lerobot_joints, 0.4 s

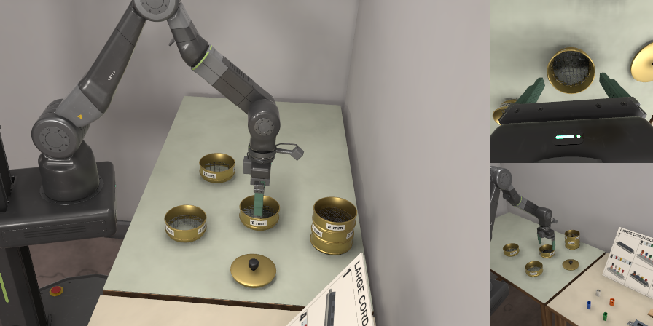R joints 13 44 86 0 50 5, 541 -176 73, 0 0 -100, -29 -96 0, 110. Torso joints 423. Base. Camera 245 -1250 878, 19 82 -53, 98 -21 3
{"j1.pos": 12.7, "j2.pos": 44.1, "j3.pos": 86.1, "j4.pos": -0.3, "j5.pos": 49.7, "j6.pos": 4.6, "grip.pos": 100, "t1.pos": 423.2, "forward.pos": 0.0, "left.pos": 0.0, "turn_left.pos": 0.0}

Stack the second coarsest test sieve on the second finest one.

{"j1.pos": 12.8, "j2.pos": 44.9, "j3.pos": 86.3, "j4.pos": -0.3, "j5.pos": 48.7, "j6.pos": 4.5, "grip.pos": 100, "t1.pos": 423.2, "forward.pos": 0.0, "left.pos": 0.0, "turn_left.pos": 0.0}
